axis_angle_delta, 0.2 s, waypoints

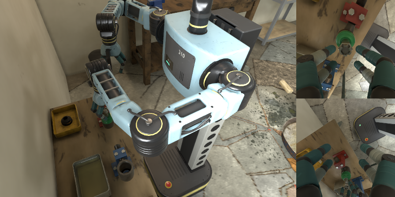R 309 -238 226, 0 1 -100, -87 50 1, 56, tips 19 -36 131, 19 36 131, -19 37 131, -19 -36 131. L 404 -41 161, 0 0 -100, -92 -38 0, 37, tips 19 27 131, 19 -27 131, -19 -26 131, -19 26 131. Base. Camera 457 494 778, -28 -63 -72, -91 41 0

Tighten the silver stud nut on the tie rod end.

right rotation: -1.00 -0.03 -0.01 0.1; gripper: 5.6; thumb: 0.0 0.0 0.0; index: 0.0 0.0 0.0; middle: 0.0 0.0 0.0; ring: 0.0 0.0 0.0
left position: -0.8 -0.7 -0.1; rotation: 0.00 0.00 1.00 33.5; thumb: 0.0 -0.1 0.1; index: 0.0 0.0 0.0; middle: 0.0 0.0 0.0; ring: 0.0 -0.1 0.0
